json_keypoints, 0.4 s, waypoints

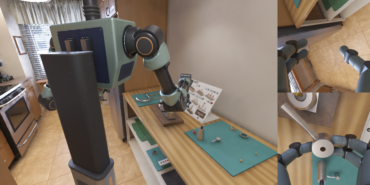R 498 -335 1000, 1 1 -100, 79 -61 0, 26, tips 0 -25 130, 12 20 130, -12 18 131. L 458 327 1035, 69 13 -72, -71 -8 -70, 60, tips 0 39 145, 12 -38 147, -12 -38 146. Base. Camera -434 -426 1498, 84 40 -37, 42 -91 -5
{"right": {"points": [496.9, -336.6, 1120.3, 479.9, -320.9, 1000.3, 516.4, -348.9, 1000.3], "thumb": [0.0, -24.5, 129.8], "index": [11.5, 19.5, 130.4], "middle": [-11.5, 17.8, 131.2]}, "left": {"points": [375.9, 312.1, 1121.1, 429.8, 323.9, 1007.3, 486.9, 330.5, 1063.2], "thumb": [0.0, 39.1, 145.3], "index": [11.5, -38.0, 146.8], "middle": [-11.5, -38.4, 146.4]}, "base": [0.0, 0.0, 0.000]}

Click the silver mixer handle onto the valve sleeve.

{"right": {"points": [511.6, -283.7, 1119.8, 496.8, -277.6, 999.8, 527.3, -285.7, 999.8], "thumb": [0.0, -12.6, 123.8], "index": [11.5, 10.5, 126.5], "middle": [-11.5, 7.0, 126.1]}, "left": {"points": [376.1, 312.3, 1121.0, 429.9, 324.2, 1007.1, 487.0, 330.7, 1063.0], "thumb": [0.0, 39.4, 145.3], "index": [11.5, -38.3, 146.7], "middle": [-11.5, -38.3, 146.4]}}
